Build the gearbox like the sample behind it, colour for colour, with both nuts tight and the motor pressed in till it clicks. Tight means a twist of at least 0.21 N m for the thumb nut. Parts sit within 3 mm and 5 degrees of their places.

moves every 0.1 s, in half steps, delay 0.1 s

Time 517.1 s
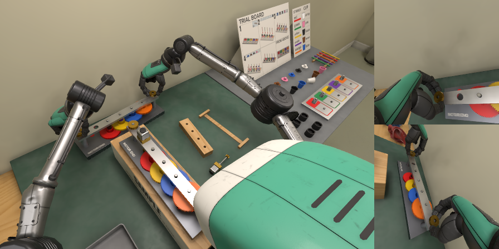C549 R478632403500600500401500515020t514530624i523566625m506564626r490540563l479539557e574604365 L426632351500600500588500452020t516472624i524436625m506437625r490460563l479461557e441608257

R500498497500580500500t503517495i499492498m500491497r500500497l501500498e528468500 L501500498501590498500r500500497l501499497
R500498497500588500500l500500498 L501500498501596498500t500488497i499506499m500507498
R498498499500592500500r500500497l500500498 L501500498501602498500t500486496i499507498m500508497r500500497
R498498499500592500500r500500497l500500498e464466481 L501500498501602498500t500485496i499508498m500509497r500500497l500500498
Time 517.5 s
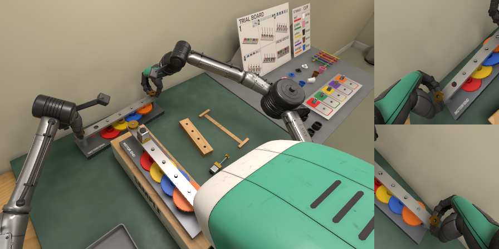C549 R478632403500600500424500565020t514530624i524566625m506564626r490540561l479539555e578599365 L426632351500600500544500410020t516471624i524436625m506437625r491460560l479460554e438611250

R500498500500590500500 L500500500500600500500t500486496l500500498
R500498500501586498500t504518495r500501497l500501498 L500500500500594500500r499499498
R500498500501578498500 L501500498501586498500l500499499
R500498500501566498500e436490467 L501500498501572498500
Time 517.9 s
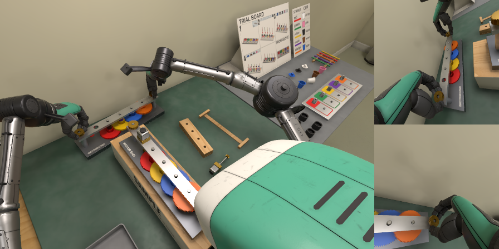C549 R478632403499600500486500599020t514529625i523565625m506563625r490541557l479540552e565593359 L426632351500600500466500406019t515471624i524436625m506437626r490460558l479460552e440614256

R500498500501552498500i499494498m500493497r500501499l500501499 L503500500500558500500r500499499l500499499
R500498500500534500500 L503500500499538502500
R500498500498516499500 L503500500499516502500
Rr499501499l500501499 Lr500499499l500499499
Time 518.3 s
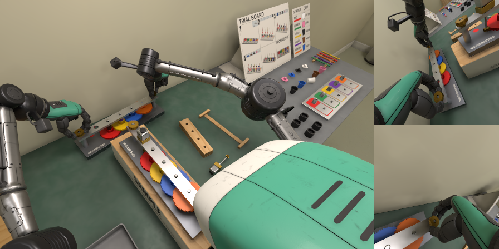C549 R478632403499600500512500599020t514529625i523565625m506563625r490541557l478541552e558593355 L426632351500600500440501420019t515471624i524437625m506437625r490459557l478459552e444611264

L501500498
hold
Rt502509497i500497499m500496498 Lt501492498i499503499m500505498
Rt499500500i500499500m500499500r501500500l500499501 Lt500499500i500500501m500501500r500501500l500501501
Rt500499500i500501500m500501500 Lt500501500i500499500m500499500
Rt500499500i500502500m500502500 Lt500501500i500498500m500498500
Rt501499500i500503500m500503500 L501500498500500500500t500502500m500497500
Rt501498500i500503500m500503500 Lt500502500i500497500m500497500
